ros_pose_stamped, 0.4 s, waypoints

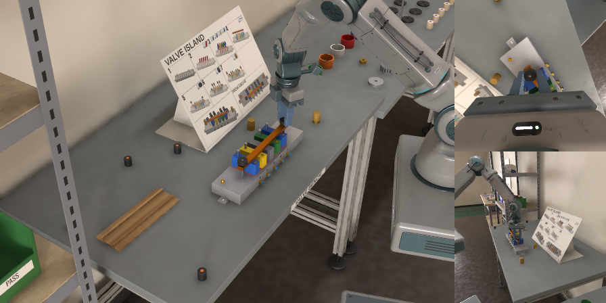R 486 -224 100, 0 0 -100, -64 76 0, 26. Base. Camera 296 1271 1148, 18 -77 -62, -97 -23 0
pose: {position: {x: 0.4863, y: -0.2238, z: 0.0996}, orientation: {x: -0.343, y: 0.939, z: 0.000, w: 0.001}}
gripper: {position: 0.0259}
base: {forward: 0.0000, left: 0.0000, turn_left: 0.000}

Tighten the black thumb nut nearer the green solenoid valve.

pose: {position: {x: 0.4874, y: -0.2223, z: 0.1015}, orientation: {x: 0.028, y: 1.000, z: 0.001, w: 0.001}}
gripper: {position: 0.0000}
